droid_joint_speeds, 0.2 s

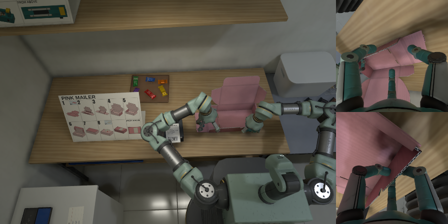R joints 98 31 -96 118 -115 95 57, 424 -83 30, 3 10 -99, -100 -2 -3, 0, tips 0 -11 132, 5 2 132, -5 2 132. L joints 83 42 -63 116 -119 117 127, 434 129 107, 0 -31 -95, -1 95 -31, 78, tips 0 47 146, 41 -23 147, -41 -24 147. Torso joints 242. Base. Camera -113 335 1192, 50 2 -86, -2 -100 -4

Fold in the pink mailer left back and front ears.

[-0.03, 0.00, -0.02, 0.00, -0.03, -0.02, 0.01, 0.89, 0.000, 0.000, 0.000, 0.000, 0.000, 0.000, 0.000, 0.000, 0.000, -0.16, 0.00, -0.05, 0.03, -0.10, -0.13, 0.03, 0.45, 0.000, 0.000, 0.000, 0.000, 0.000, 0.000, 0.000, 0.000, 0.000, 0.000, 0.000, 0.000, 0.00]
